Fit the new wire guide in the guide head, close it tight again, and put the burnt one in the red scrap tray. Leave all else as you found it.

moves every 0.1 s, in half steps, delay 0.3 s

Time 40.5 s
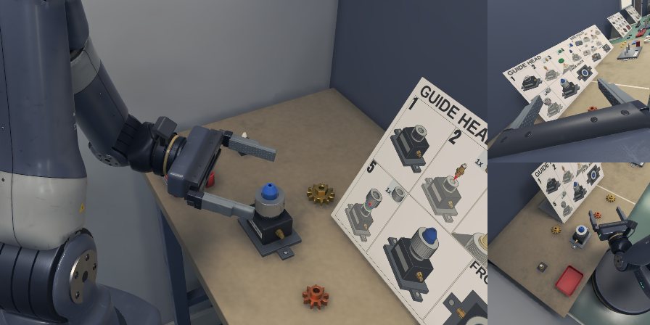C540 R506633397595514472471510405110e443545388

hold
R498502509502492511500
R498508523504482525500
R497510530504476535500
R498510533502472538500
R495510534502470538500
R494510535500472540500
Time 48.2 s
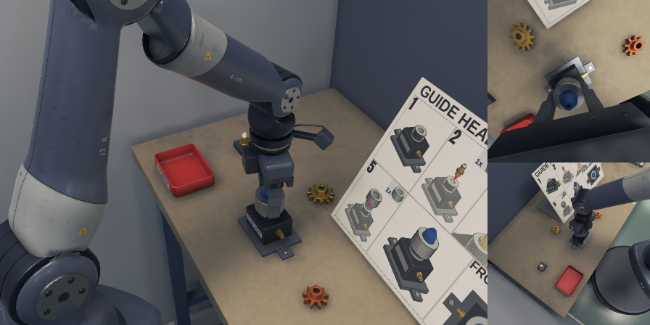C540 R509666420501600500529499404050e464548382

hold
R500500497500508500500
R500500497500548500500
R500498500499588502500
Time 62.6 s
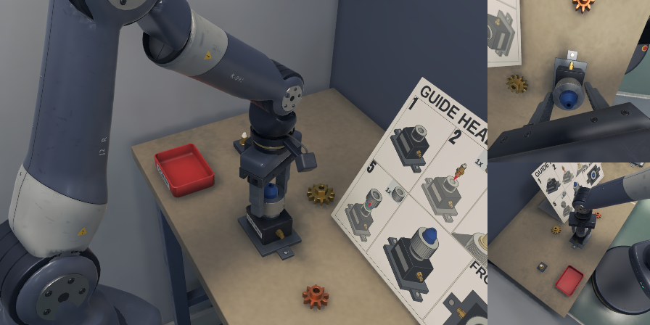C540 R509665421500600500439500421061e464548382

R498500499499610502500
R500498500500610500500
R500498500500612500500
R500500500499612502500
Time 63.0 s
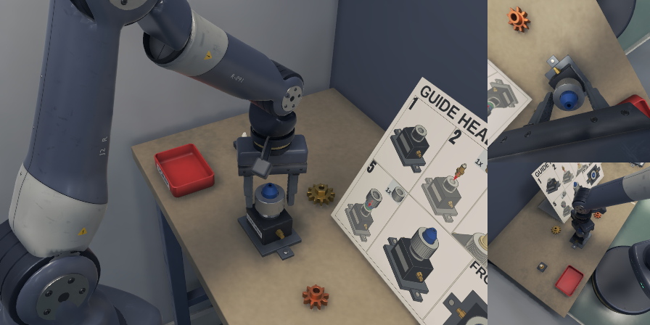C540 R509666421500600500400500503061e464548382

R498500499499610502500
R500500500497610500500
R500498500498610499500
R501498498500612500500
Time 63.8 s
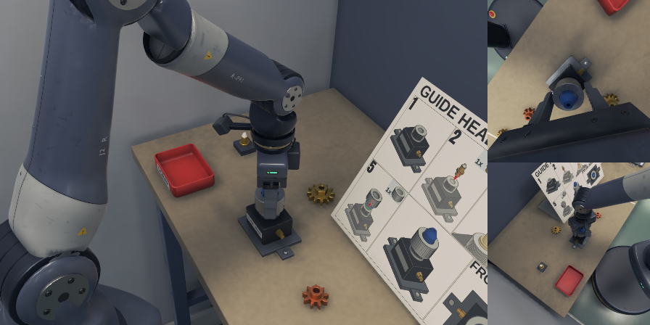C540 R509665421500600500513500599061e464548382

R500498500498610499500
R498500499500610500500
R498500499500596500500
R500498500499576502500
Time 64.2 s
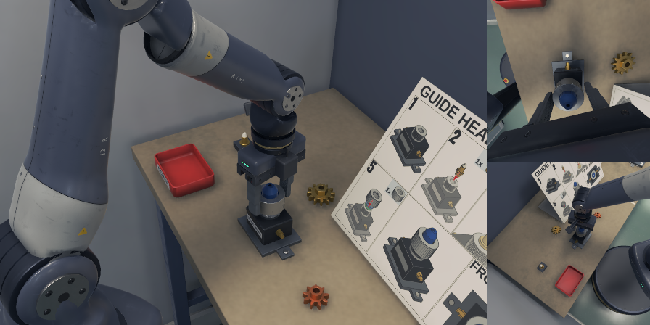C540 R509665421500600500583500556061e464548382

R500498500499550502478
R501500498500522500500
hold
hold
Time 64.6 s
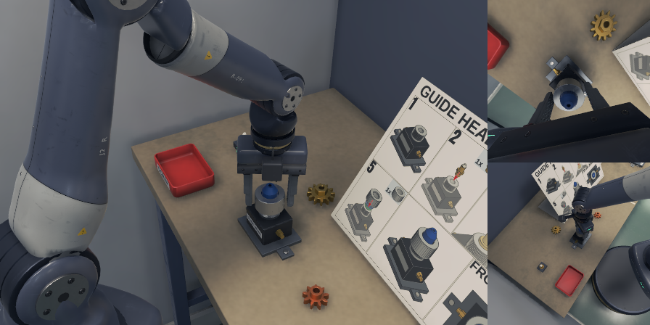C540 R509665421499600500600501494061e464548382

hold
hold
R500500500500474500500
R500500500500430500500
R500500500501400498500
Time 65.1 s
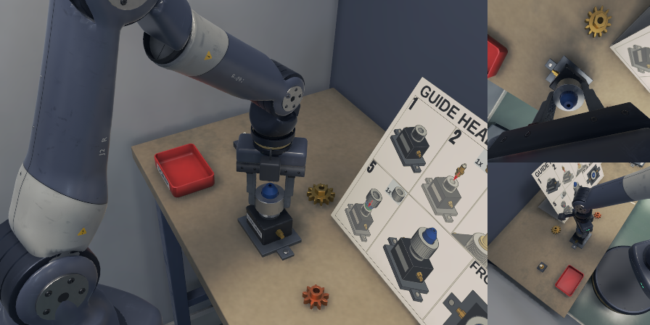C540 R509665421500600500599500489050e464548382

R500500500503390500500
R500500500503390500500
R500500500503390500500
R500500500503390500500
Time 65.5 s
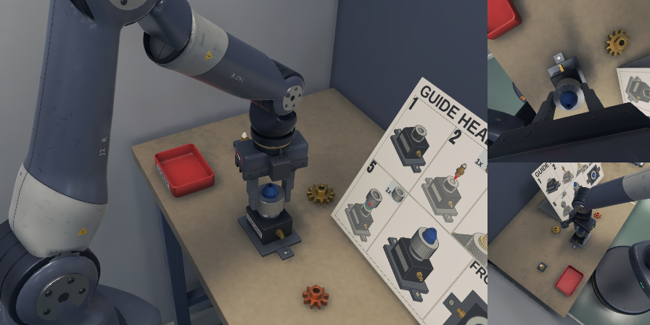C540 R509665421500600500590500543050e464548382

R500500500504390501500
R500500500504388501500
R500500500504392501500
R500500500504390501500
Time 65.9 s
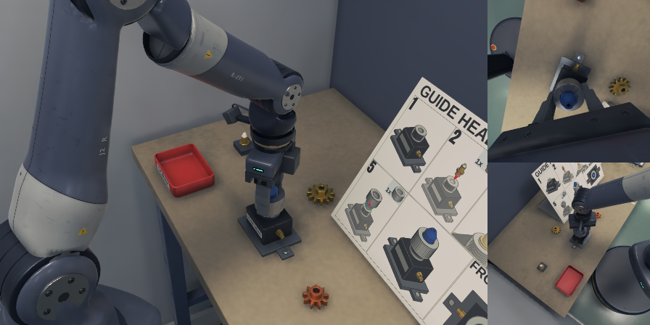C540 R509665420500600499539501592050e464548382

R500500500504390501500
R500500500504390501500
R500500500505390504500
R500500500503390502500
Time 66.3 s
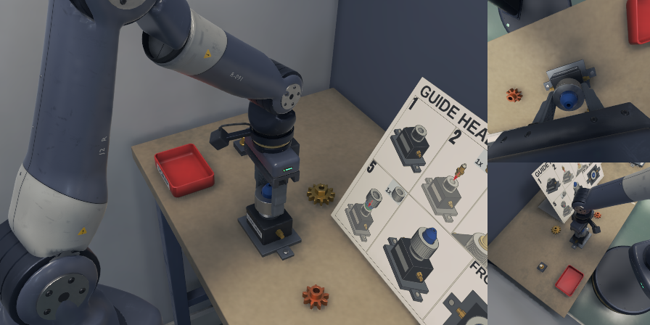C540 R509665420501600499448502585050e464548382

R500500500503390502500
R500500500503390502500
R500500500502390504500
R500500500502390504500
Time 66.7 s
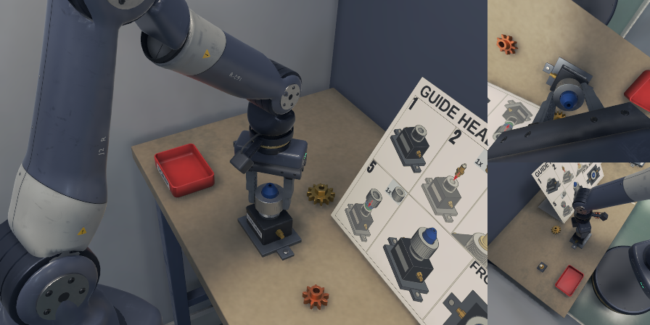C540 R509665420501600499402502519050e464548382

R500500500502388504500
R500500500500388503500
R500500500500390503500
R500500500502392501500
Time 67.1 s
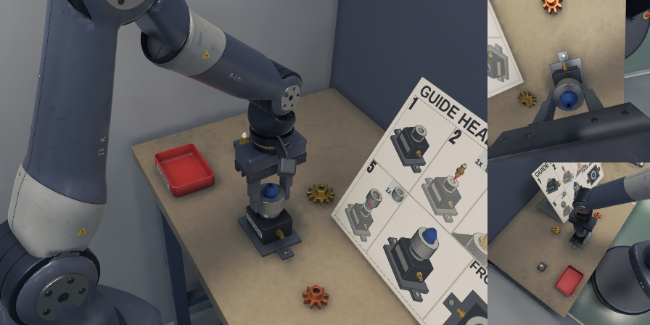C540 R509665420501600500420501439050e464548382

R500500500502390501500
R500500500502400501500
R500500500500424500500
R498496499500450500500
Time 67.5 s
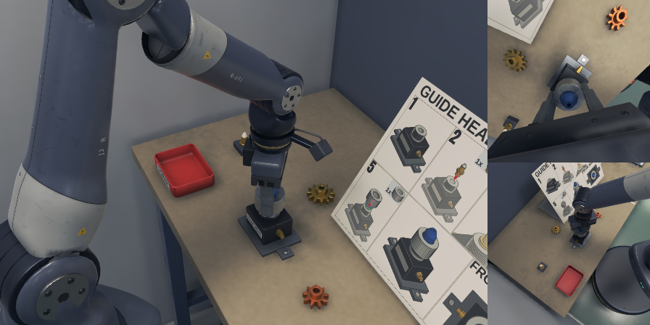C540 R509665421500600500492500400050e464548382

R498490499
R500490500
R500494500500500500500
hold
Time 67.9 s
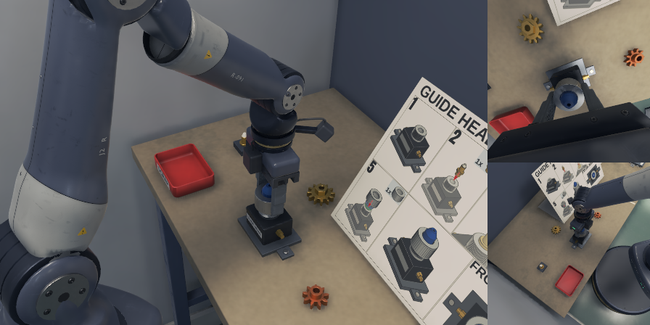C540 R509665421500600500540500408050e464548382

hold
hold
hold
R500498497
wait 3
R500480500
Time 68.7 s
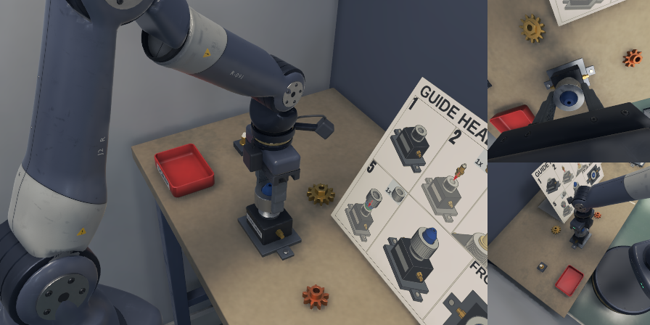C540 R509664420500600500540500409050e463548381

R500458500
R500446500
R504442498
R520444490500504500500
R541452478500512500500
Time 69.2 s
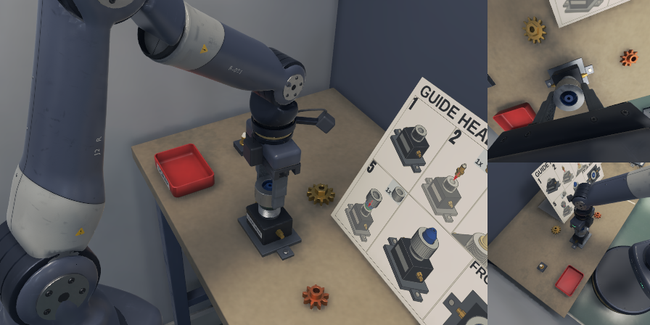C540 R509659420500600500540500408050e461546379

R565472466500518500500
R582496456500522500500
R582524456500522500500
R572546463500518500500
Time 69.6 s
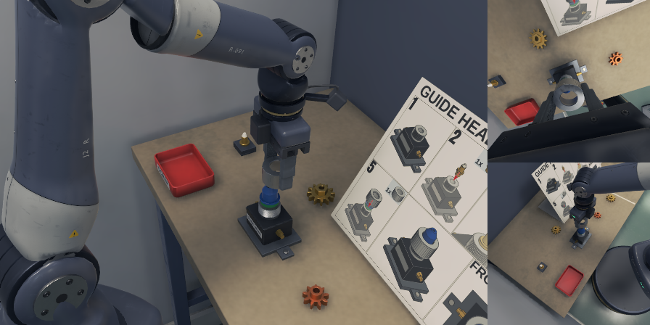C540 R513648418500600500536500407050e458545375

R548572476498512499500
R525590486500508497500
R508596493
R500592497
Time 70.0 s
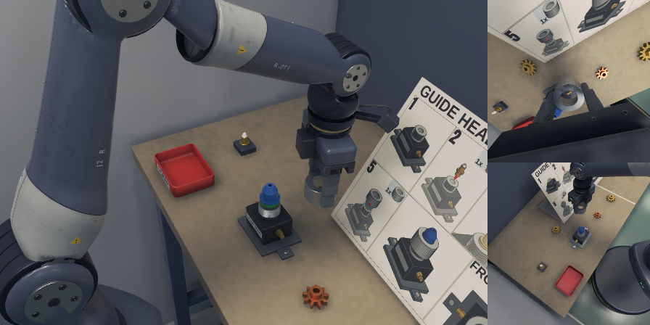C540 R529650410499600500523501403050e469548376

R498576499
R498554499
R498538499
R497528500
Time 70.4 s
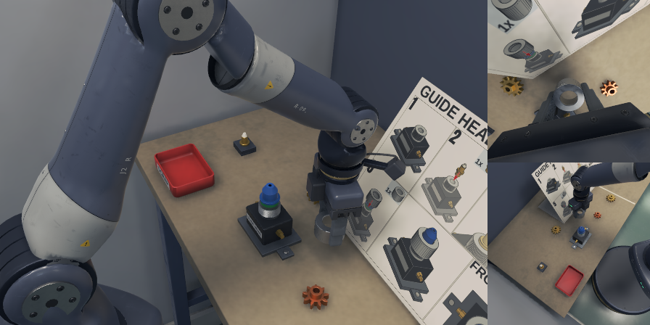C540 R534672407500600500518500402050e481555380

R497514500
R498504499
hold
hold
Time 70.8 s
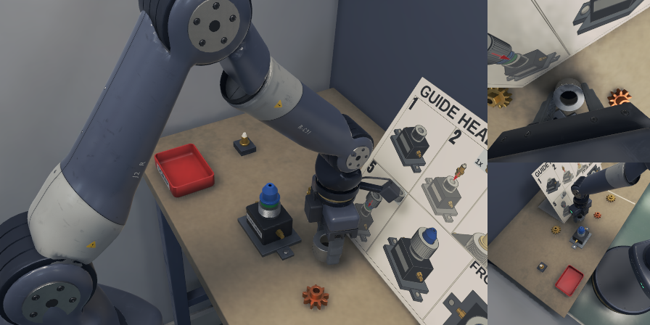C540 R534682407500600500518500402050e486560383

R498502499500500500514
R498502499500500500513
hold
hold
R500492500
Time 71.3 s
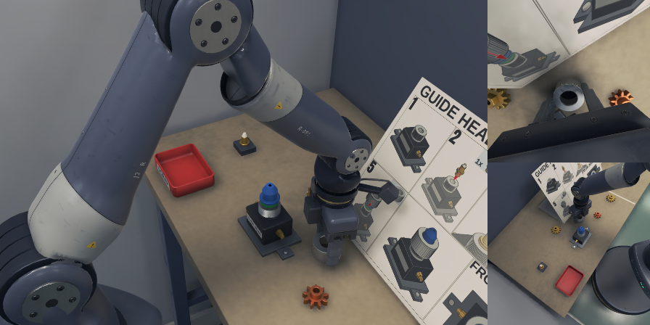C540 R534682407500600500518500402050e486560383

R500482500
R500472500
R500466500
R500450500
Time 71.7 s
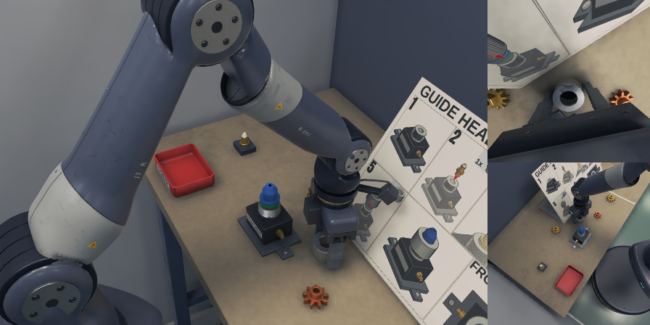C540 R534682407500600500518500402063e486560383

R500430500
R496414502501500498487
R491410506501500496500
R479414512501498486500
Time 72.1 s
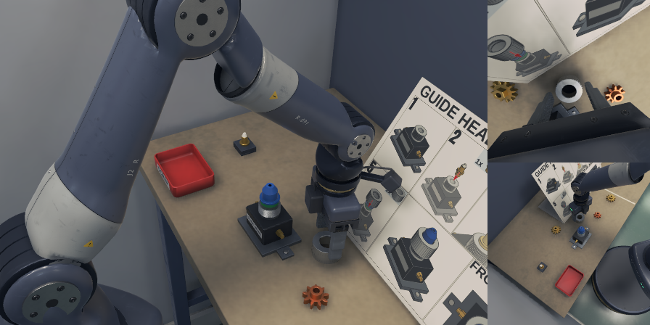C540 R534674407500600500518500402063e482556381

R460432520502494474500
R446454530503494465500
R441476533506494462500
R441490533508494462500
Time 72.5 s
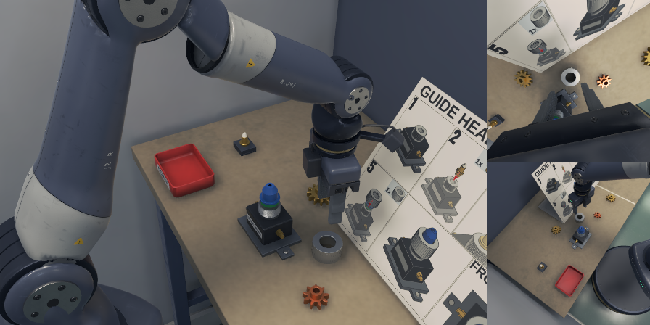C540 R532655409506600501519500402050e469548376

R441496533511494461500
R449504529512494467500
R465514521508494479500
R482516511506496489500
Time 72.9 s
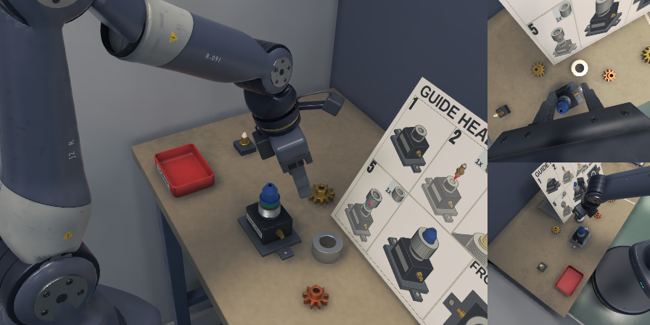C540 R520649416533594506523498403050e450542370

R492508504
hold
hold
hold
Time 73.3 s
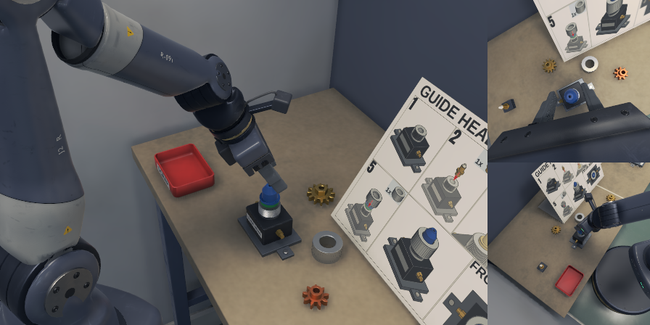C540 R512651421549586513527499404050e445541368

hold
R500516500
R500534500500500500489
R500540500
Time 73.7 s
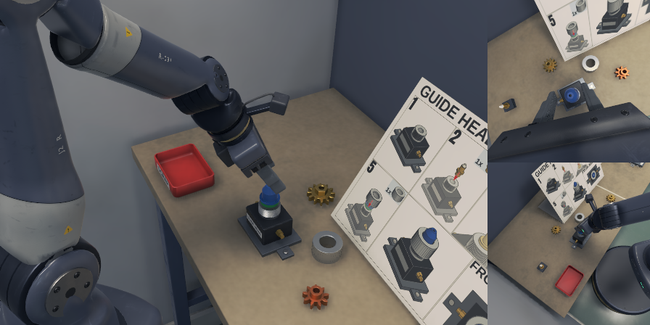C540 R511651421549586514527500404050e445541368

R498536499
R498520499
hold
hold
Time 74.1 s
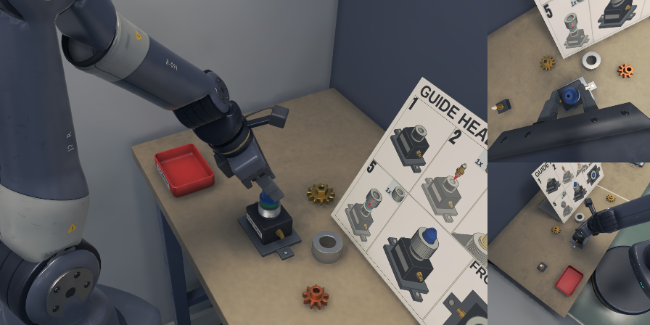C540 R511658421549586514527500404039e448542372

R500500500500500500480
hold
hold
hold
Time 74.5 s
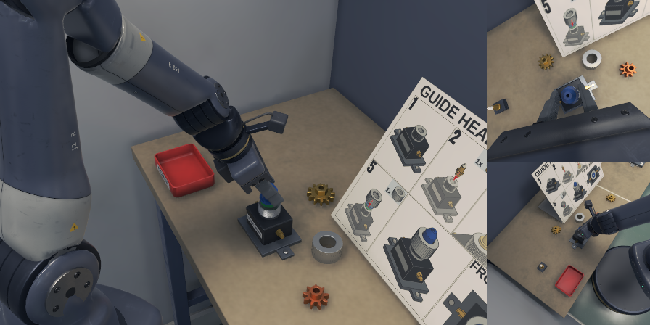C540 R511660421549586514527500404037e450543374

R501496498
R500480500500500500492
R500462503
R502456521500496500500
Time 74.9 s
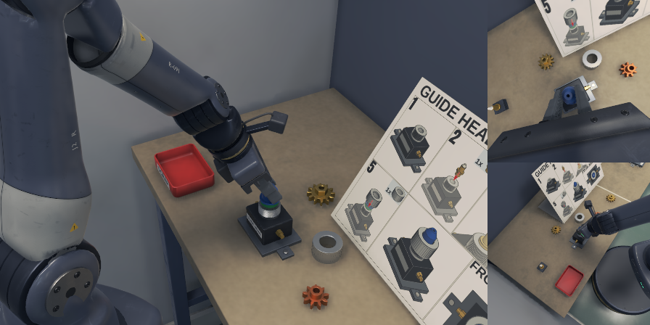C540 R511660421549586514527500404025e450543374

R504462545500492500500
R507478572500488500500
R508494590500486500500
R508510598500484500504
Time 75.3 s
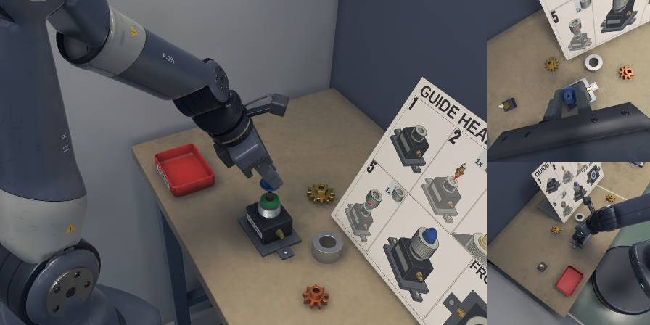C540 R511652424549586515529500404025e446541371

R506526594502484501492
R505552574503488500500
R503574550501492498500
R501588526
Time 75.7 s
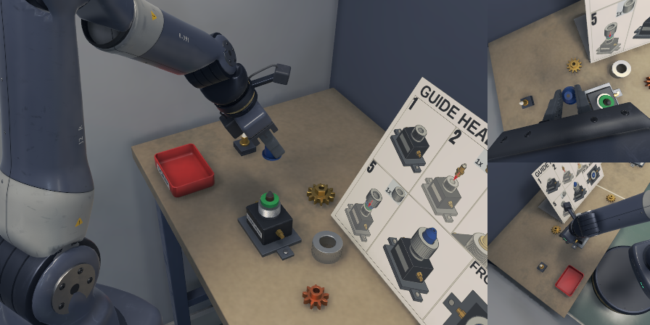C540 R513652444547586519539499408025e450544380

R501590506502498501500
R498576496
R498554496
R500538497
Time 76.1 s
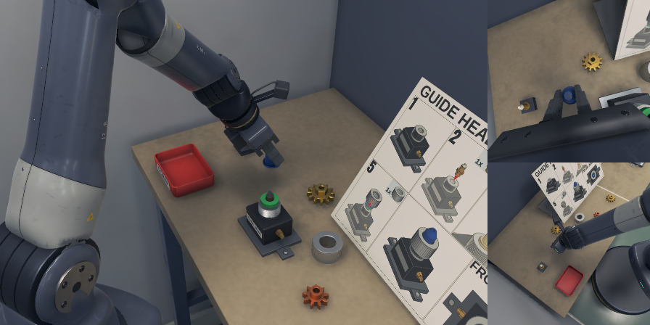C540 R514668454546586522544500410025e458551395

R500528497
R500516497
hold
hold
